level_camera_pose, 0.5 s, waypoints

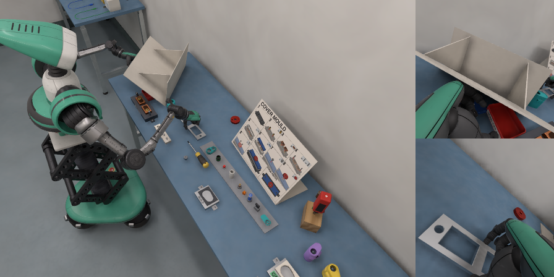R -76 1218 1097, 0 100 1, 81 -1 59, 39, tips 15 9 125, 15 80 125, 6 45 62, -10 43 56, -22 42 51. L -420 1113 1455, 37 58 -73, -89 0 -45, 30, tips 15 -16 124, 15 -78 125, 6 -43 74, -10 -40 66, -21 -39 60. Base. Camera 1237, 1 77 63, 100 -1 0
R481804524500600501581499559039t500500500i500500500m500500500r500500500l500500500 L395778614537558427411500455030t500500500i500500500m500500500r500500500l500500500 B500500500

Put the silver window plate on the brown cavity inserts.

R478790522492598517585499552056t500490500i500514500m500500508r500496505l501498506 L395778614536558427411500455030i500500499l501500499
